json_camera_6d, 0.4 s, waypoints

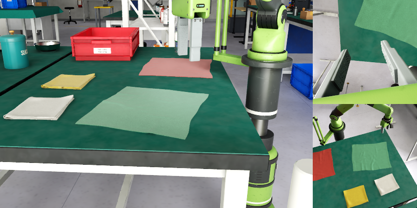R 73 -111 744, 1 94 34, -29 -32 90, 62. Camera 340, -1 -94 -34
{"arm": {"position": [0.073, -0.111, 0.744], "rotation": [-0.956, 0.106, -0.275, -0.295, -0.323, 0.899], "gripper": 0.062}}

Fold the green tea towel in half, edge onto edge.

{"arm": {"position": [0.061, -0.030, 0.751], "rotation": [-0.999, -0.010, 0.049, 0.049, -0.340, 0.939], "gripper": 0.038}}
